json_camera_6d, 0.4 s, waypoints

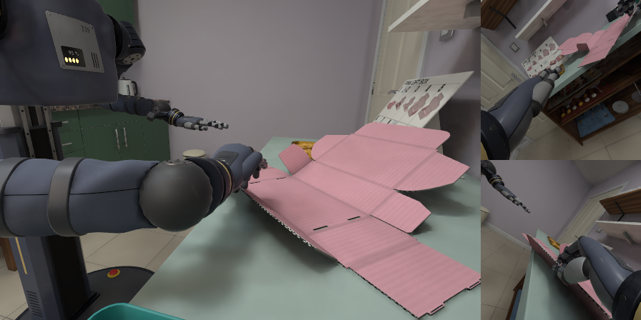R -2 46 461, 25 52 82, 27 -85 45, 0, tips 20 39 123, 20 53 124, 5 47 122, -12 71 121, -27 88 110. L -132 -58 889, 46 88 9, -83 40 40, 30, tips 56 -104 75, 26 -143 97, 4 -154 102, -17 -145 98, -40 -123 85. Base. Camera 1011, 1 -96 -27
{"right": {"position": [-0.002, 0.046, 0.461], "rotation": [-0.929, -0.110, 0.354, 0.273, -0.850, 0.451], "gripper": 0.000, "thumb": [0.020, 0.039, 0.123], "index": [0.020, 0.053, 0.124], "middle": [0.005, 0.047, 0.122], "ring": [-0.012, 0.071, 0.121], "little": [-0.027, 0.088, 0.110]}, "left": {"position": [-0.132, -0.058, 0.889], "rotation": [-0.316, 0.260, -0.913, -0.827, 0.396, 0.399], "gripper": 0.030, "thumb": [0.056, -0.104, 0.075], "index": [0.026, -0.143, 0.097], "middle": [0.004, -0.154, 0.102], "ring": [-0.017, -0.145, 0.098], "little": [-0.040, -0.123, 0.085]}, "base": [0.000, 0.000, 0.000]}

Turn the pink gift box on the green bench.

{"right": {"position": [0.015, 0.048, 0.457], "rotation": [-0.974, -0.072, 0.214, 0.170, -0.858, 0.485], "gripper": 0.000, "thumb": [0.018, 0.064, 0.111], "index": [0.020, 0.040, 0.118], "middle": [0.005, 0.034, 0.114], "ring": [-0.012, 0.071, 0.121], "little": [-0.027, 0.089, 0.110]}, "left": {"position": [-0.132, -0.058, 0.889], "rotation": [-0.316, 0.260, -0.913, -0.828, 0.395, 0.399], "gripper": 0.029, "thumb": [0.056, -0.104, 0.075], "index": [0.026, -0.143, 0.097], "middle": [0.004, -0.154, 0.102], "ring": [-0.018, -0.144, 0.098], "little": [-0.040, -0.123, 0.085]}, "base": [0.000, 0.000, 0.000]}
